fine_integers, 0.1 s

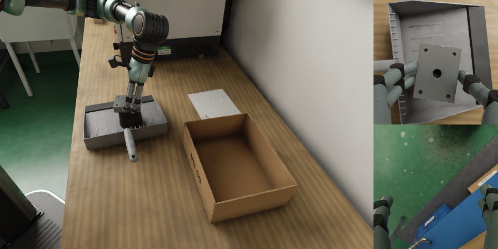R 544 -236 793, 0 0 -100, 0 100 0, 126, tips 0 -75 146, 12 74 147, -12 74 147. L 343 391 911, -24 -25 -94, -64 76 -4, 59, tips 0 40 145, 12 -35 146, -12 -36 146. Camera 774 -35 1368, -34 64 -68, 86 50 4
54423,-23635,79278,10,-31392,34,12610,0,-7488,14559,1152,7362,14674,-1151,7362,14675,34337,39056,91079,9581,-26497,2202,5894,0,4043,14516,1151,-3480,14637,-1152,-3642,14646

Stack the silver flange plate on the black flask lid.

54410,-23648,79319,8,-31406,20,12610,0,-7487,14560,1152,7360,14675,-1152,7360,14675,34483,38891,93671,9955,-26284,2329,6945,0,4796,14514,1151,-4425,14635,-1151,-4489,14644
